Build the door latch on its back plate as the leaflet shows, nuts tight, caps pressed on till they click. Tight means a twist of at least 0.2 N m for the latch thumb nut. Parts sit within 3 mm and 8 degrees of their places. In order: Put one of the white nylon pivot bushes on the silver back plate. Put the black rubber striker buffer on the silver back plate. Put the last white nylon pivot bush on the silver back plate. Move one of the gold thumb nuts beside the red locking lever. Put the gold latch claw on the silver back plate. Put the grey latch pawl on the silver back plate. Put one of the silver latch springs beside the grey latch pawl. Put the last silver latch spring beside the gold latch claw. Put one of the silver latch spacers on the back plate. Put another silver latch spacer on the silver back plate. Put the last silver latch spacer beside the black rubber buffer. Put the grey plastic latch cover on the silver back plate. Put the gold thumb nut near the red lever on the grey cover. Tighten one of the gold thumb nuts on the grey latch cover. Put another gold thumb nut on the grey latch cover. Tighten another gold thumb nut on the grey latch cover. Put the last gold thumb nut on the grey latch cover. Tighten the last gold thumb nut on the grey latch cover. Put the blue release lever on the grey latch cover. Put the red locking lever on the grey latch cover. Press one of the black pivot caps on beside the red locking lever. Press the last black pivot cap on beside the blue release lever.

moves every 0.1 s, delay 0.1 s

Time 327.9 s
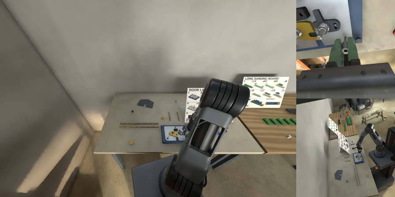C543 R571677334500600500600500500013e552551302

R500505500
R500506500
R500506500
R500505500
R501505500
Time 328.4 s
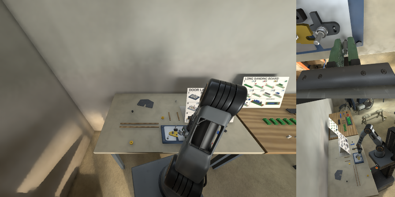C543 R571680334500600500600500500013e553553304

R501505499
R500505500
hold
hold
hold
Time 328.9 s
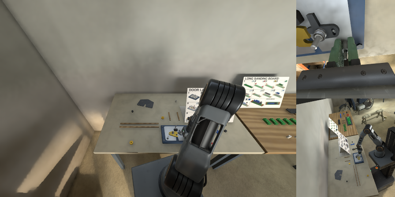C543 R571682334500600500600500500013e554554306

R500500500500500500514
R500500500500500500508
hold
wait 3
R500497500
R500489501
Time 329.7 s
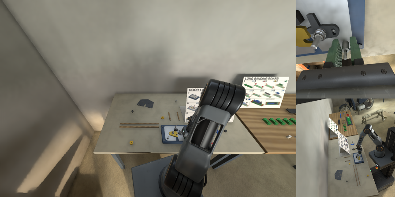C543 R571682334500600500600500500021e554554305

R499480501
R498471502
R497468507500500500510
R495476521
R492487535
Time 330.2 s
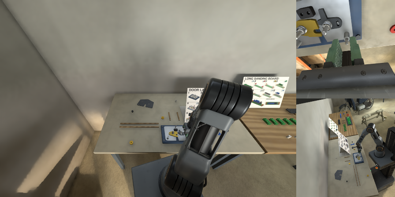C543 R570669337500600501600500500021e548547297

R488497544
R486501547500502500500
R484503549503505500500
R484503551506510500500
R486504551509515499500
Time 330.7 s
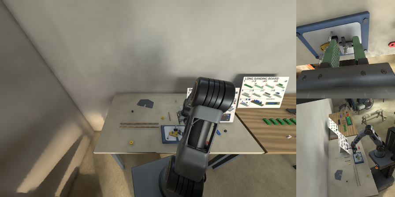C543 R562668362500600503600500495031e545554309

R488504551511518498500
R490504552512521498500
R494504553513523497500
R499505553513523495500
R503505553512522494500
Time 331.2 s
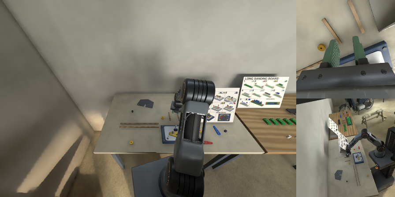C543 R557670390510597521591500458031e541563322

R508506552510520494500
R514507551508517495500
R519507549506512496500
R521507547504507497500
R521509545
